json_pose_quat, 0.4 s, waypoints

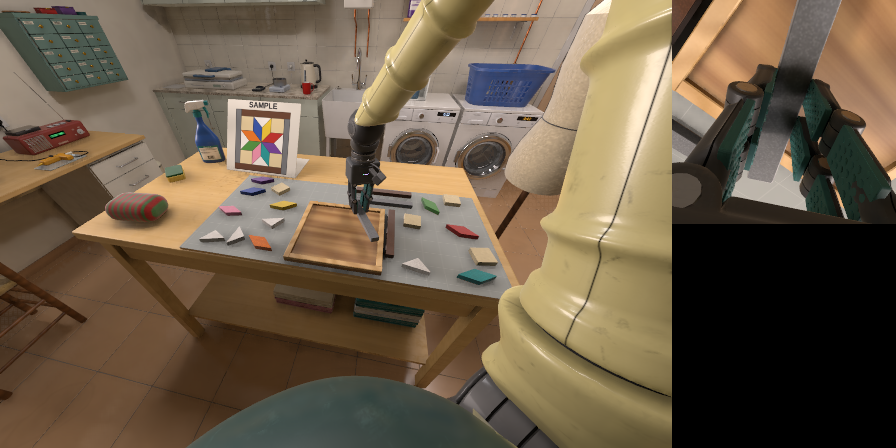R 617 -308 953, 1 0 -100, 13 99 0, 23. Base. Head -22 41. Camera 128 -32 1361, 70 -28 -66, -38 -93 0
{"arm": {"position": [0.617, -0.308, 0.953], "rotation": [0.003, 0.064, 0.998, 0.002], "gripper": 0.023}, "base": [0.000, 0.000, 0.000], "head": [-0.387, 0.720]}

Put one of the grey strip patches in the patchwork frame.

{"arm": {"position": [0.564, -0.331, 0.947], "rotation": [0.000, 0.214, 0.977, -0.002], "gripper": 0.018}}
